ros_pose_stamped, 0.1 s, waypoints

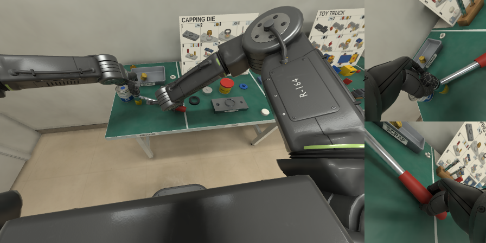R 514 -21 13, 0 0 -100, 93 -36 0, 0, tips 13 33 102, 20 46 104, 5 44 104, -9 36 46, -18 35 42. L 582 152 99, 8 10 -99, -97 22 -5, 17, tips 12 -20 104, 12 -61 105, 6 -38 52, -9 -36 47, -18 -35 43. Base. Camera 124 -8 493, 54 -7 -84, -13 -99 0
right_pose: {position: {x: 0.5141, y: -0.0210, z: 0.0132}, orientation: {x: 0.823, y: 0.568, z: 0.000, w: 0.002}}
right_gripper: {position: 0.0000}
right_thumb: {thumb_x: 0.0130, thumb_y: 0.0327, thumb_z: 0.1024}
right_index: {index_x: 0.0198, index_y: 0.0458, index_z: 0.1035}
right_middle: {middle_x: 0.0052, middle_y: 0.0440, middle_z: 0.1038}
right_ring: {ring_x: -0.0086, ring_y: 0.0362, ring_z: 0.0465}
right_little: {little_x: -0.0182, little_y: 0.0349, little_z: 0.0424}
left_pose: {position: {x: 0.5818, y: 0.1516, z: 0.0992}, orientation: {x: -0.624, y: 0.779, z: 0.016, w: 0.062}}
left_gripper: {position: 0.0168}
left_thumb: {thumb_x: 0.0115, thumb_y: -0.0201, thumb_z: 0.1040}
left_index: {index_x: 0.0125, index_y: -0.0611, index_z: 0.1049}
left_middle: {middle_x: 0.0057, middle_y: -0.0378, middle_z: 0.0525}
left_ring: {ring_x: -0.0086, ring_y: -0.0356, ring_z: 0.0473}
left_little: {little_x: -0.0182, little_y: -0.0351, little_z: 0.0431}
base: {forward: 0.0000, left: 0.0000, turn_left: 0.000}

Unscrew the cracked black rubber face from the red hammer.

right_pose: {position: {x: 0.5138, y: -0.0209, z: 0.0145}, orientation: {x: 0.823, y: 0.568, z: 0.001, w: 0.002}}
right_gripper: {position: 0.0006}
right_thumb: {thumb_x: 0.0142, thumb_y: 0.0424, thumb_z: 0.0989}
right_index: {index_x: 0.0182, index_y: 0.0381, index_z: 0.1012}
right_middle: {middle_x: 0.0048, middle_y: 0.0423, middle_z: 0.1032}
right_ring: {ring_x: -0.0087, ring_y: 0.0362, ring_z: 0.0464}
right_little: {little_x: -0.0176, little_y: 0.0339, little_z: 0.0433}
left_pose: {position: {x: 0.5822, y: 0.1514, z: 0.0987}, orientation: {x: -0.624, y: 0.779, z: 0.017, w: 0.063}}
left_gripper: {position: 0.0012}
left_thumb: {thumb_x: 0.0124, thumb_y: -0.0241, thumb_z: 0.1030}
left_index: {index_x: 0.0125, index_y: -0.0571, index_z: 0.1039}
left_middle: {middle_x: 0.0057, middle_y: -0.0378, middle_z: 0.0524}
left_ring: {ring_x: -0.0079, ring_y: -0.0340, ring_z: 0.0488}
left_little: {little_x: -0.0178, little_y: -0.0344, little_z: 0.0432}
base: {forward: -0.0006, left: -0.0006, turn_left: 0.000}
